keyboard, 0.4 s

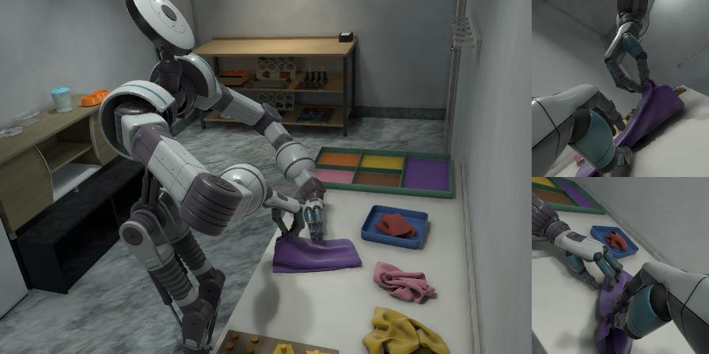R 8 916 1386, 0 100 0, 100 0 4, 0, tips 23 52 151, 31 70 154, 6 66 152. L 104 987 1444, 2 65 -76, -1 76 65, 31, tips 22 -33 153, 30 -85 154, 6 -85 154. Base. Camera 1024, -3 45 89, 100 7 0

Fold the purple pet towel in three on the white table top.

L> a3 r4 s20 e1 x8 thumb 0 -2 -1 index 0 1 0 middle 0 1 0
